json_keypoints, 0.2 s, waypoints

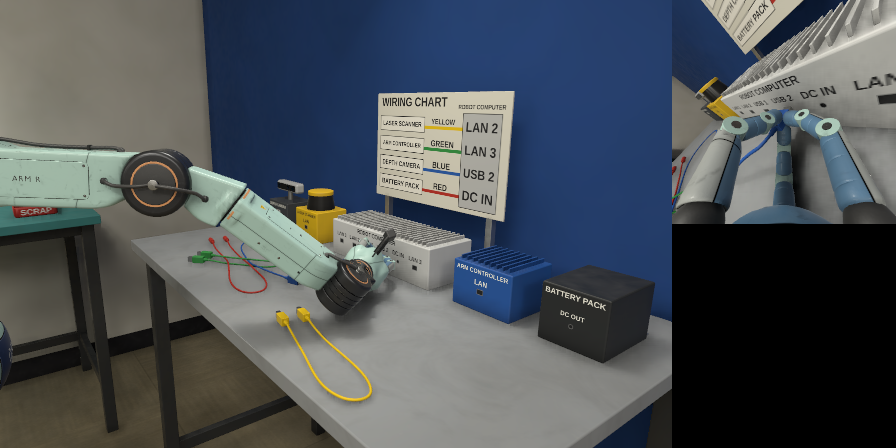R 761 -167 45, 79 60 -9, 19 -39 -90, 6, tips 0 -11 147, 7 4 146, -12 7 147. Base. Camera 88 -973 381, 56 80 -24, 82 -57 0
{"arm": {"points": [665.6, -238.9, 56.0, 758.3, -161.5, 57.0, 763.3, -171.7, 33.6], "thumb": [0.0, -10.9, 146.8], "index": [6.6, 3.9, 146.1], "middle": [-12.4, 7.3, 146.8]}, "base": [0.0, 0.0, 0.000]}

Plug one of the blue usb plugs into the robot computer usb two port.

{"arm": {"points": [669.1, -236.7, 54.3, 762.5, -160.7, 52.5, 766.3, -168.5, 34.5], "thumb": [-1.0, -3.4, 142.8], "index": [3.6, 1.9, 143.5], "middle": [-3.7, -2.0, 141.4]}, "base": [0.2, 0.0, 0.000]}
